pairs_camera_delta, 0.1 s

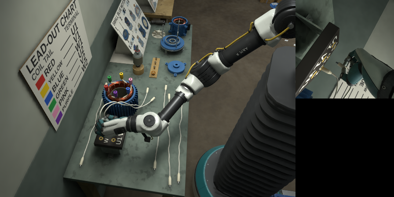R -194 87 900, -71 -39 58, -68 60 -43, 1, tips 18 33 107, 19 53 109, 7 46 63, -10 43 56, -22 41 51. Base. Camera 911, 0 -64 -77

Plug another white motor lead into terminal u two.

position x=+1 y=+9 z=+10 rotation rx=+0.0 ry=-1.1 rz=+0.9 grip=-1 thumb thumb_x=+2 thumb_y=+11 thumb_z=-7 index index_x=+2 index_y=-14 index_z=-10 middle middle_x=+0 middle_y=+0 middle_z=+0 ring ring_x=+0 ring_y=+0 ring_z=+0 little little_x=+1 little_y=+0 little_z=+1 | base forward=+0 left=+0 turn_left=+0.0
